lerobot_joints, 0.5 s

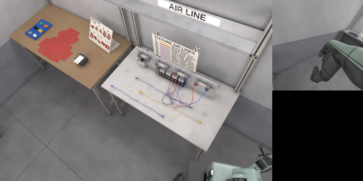R joints -46 5 140 -9 -104 39, 395 329 284, -5 33 -94, 99 15 0, 28, tips 22 23 129, 22 89 131, 8 53 89, -13 48 79. Torso joints 805. Base. Camera -225 -148 1925, -24 46 -86, 96 22 -15
{"j1.pos": -46.2, "j2.pos": 4.6, "j3.pos": 139.9, "j4.pos": -9.1, "j5.pos": -103.9, "j6.pos": 38.7, "grip.pos": 25, "thumb_x.pos": 21.9, "thumb_y.pos": 23.5, "thumb_z.pos": 128.9, "index_x.pos": 22.1, "index_y.pos": 89.4, "index_z.pos": 130.8, "middle_x.pos": 7.9, "middle_y.pos": 52.5, "middle_z.pos": 89.4, "ring_x.pos": -13.3, "ring_y.pos": 48.2, "ring_z.pos": 79.3, "t1.pos": 805.2, "forward.pos": 0.0, "left.pos": 0.0, "turn_left.pos": 0.0}

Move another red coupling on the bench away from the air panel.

{"j1.pos": -46.3, "j2.pos": 4.6, "j3.pos": 139.9, "j4.pos": -9.2, "j5.pos": -103.8, "j6.pos": 38.7, "grip.pos": 25, "thumb_x.pos": 22.1, "thumb_y.pos": 23.9, "thumb_z.pos": 128.9, "index_x.pos": 22.1, "index_y.pos": 89.4, "index_z.pos": 130.8, "middle_x.pos": 7.9, "middle_y.pos": 52.4, "middle_z.pos": 89.0, "ring_x.pos": -13.3, "ring_y.pos": 48.1, "ring_z.pos": 79.4, "t1.pos": 805.2, "forward.pos": 112.2, "left.pos": 14.9, "turn_left.pos": 15.6}
